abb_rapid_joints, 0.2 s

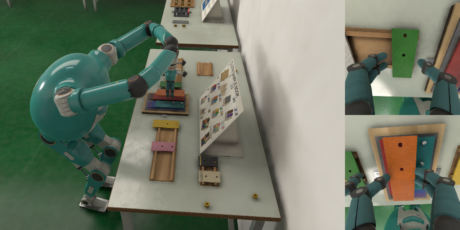R joints 138 28 -79 75 108 -94 161, 492 94 926, -1 0 -100, 12 -99 0, 51, tips 0 -35 145, 12 33 146, -12 33 146. L joints 114 86 -66 117 -75 95 -24, 462 256 891, 0 0 -100, 13 -99 0, 65, tips 0 42 145, 12 -41 147, -12 -40 147. Torso joints 327. Base. Camera 733 -1143 1813, -14 76 -64, 98 19 1
T_ROB_R: MoveAbsJ [138.2,27.7,-79.0,74.9,108.0,-93.8,160.7], vmax, fine, tool0;
T_ROB_R: g_MoveTo 51.1;
T_ROB_R: Set_thumb [0.0,-35.0,145.2];
T_ROB_R: Set_index [11.5,33.2,145.7];
T_ROB_R: Set_middle [-11.5,33.3,146.2];
T_ROB_L: MoveAbsJ [114.3,86.4,-66.2,116.5,-75.3,94.8,-24.4], vmax, fine, tool0;
T_ROB_L: g_MoveTo 65.1;
T_ROB_L: Set_thumb [0.0,41.7,145.4];
T_ROB_L: Set_index [11.5,-40.6,146.6];
T_ROB_L: Set_middle [-11.5,-40.4,146.7];
Set_torso [327.3];
Set_base [0.0,0.0,0.0];

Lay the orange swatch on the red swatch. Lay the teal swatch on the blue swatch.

T_ROB_R: MoveAbsJ [138.1,25.5,-79.0,73.1,107.4,-93.2,161.0], vmax, fine, tool0;
T_ROB_R: g_MoveTo 36.5;
T_ROB_R: Set_thumb [0.0,-24.3,143.2];
T_ROB_R: Set_index [11.5,24.0,143.8];
T_ROB_R: Set_middle [-11.5,25.4,145.4];
T_ROB_L: MoveAbsJ [114.2,86.4,-66.2,116.5,-75.3,94.7,-24.4], vmax, fine, tool0;
T_ROB_L: g_MoveTo 65.6;
T_ROB_L: Set_thumb [0.0,42.0,145.4];
T_ROB_L: Set_middle [-11.5,-40.5,146.8];
